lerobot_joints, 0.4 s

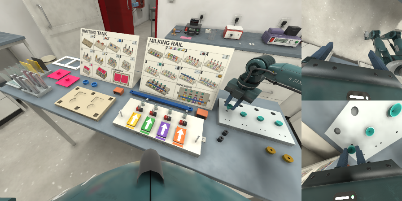R joints 82 63 -88 90 -93 84 78, 484 -380 60, 1 0 -100, -79 -62 -1, 23. L joints 94 115 -72 127 -78 108 3, 217 471 206, 0 0 -100, -19 -98 0, 110. Torso joints 403. Base. Head 0 45. Camera 110 0 473, 70 0 -71, 0 -100 0
{"right_j1.pos": 82.4, "right_j2.pos": 63.1, "right_j3.pos": -88.5, "right_j4.pos": 89.6, "right_j5.pos": -93.3, "right_j6.pos": 84.3, "right_j7.pos": 78.3, "right_grip.pos": 21, "left_j1.pos": 94.0, "left_j2.pos": 114.7, "left_j3.pos": -72.1, "left_j4.pos": 126.6, "left_j5.pos": -78.2, "left_j6.pos": 108.5, "left_j7.pos": 2.5, "left_grip.pos": 100, "t1.pos": 402.8, "forward.pos": 0.0, "left.pos": 0.0, "turn_left.pos": 0.0, "pan.pos": -0.1, "tilt.pos": 45.3}

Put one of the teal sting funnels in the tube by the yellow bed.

{"right_j1.pos": 84.0, "right_j2.pos": 62.6, "right_j3.pos": -87.6, "right_j4.pos": 90.4, "right_j5.pos": -92.8, "right_j6.pos": 86.6, "right_j7.pos": 79.6, "right_grip.pos": 16, "left_j1.pos": 94.0, "left_j2.pos": 114.7, "left_j3.pos": -72.1, "left_j4.pos": 126.6, "left_j5.pos": -78.2, "left_j6.pos": 108.4, "left_j7.pos": 2.5, "left_grip.pos": 100, "t1.pos": 402.8, "forward.pos": 0.0, "left.pos": 0.0, "turn_left.pos": 0.0, "pan.pos": -0.1, "tilt.pos": 45.3}
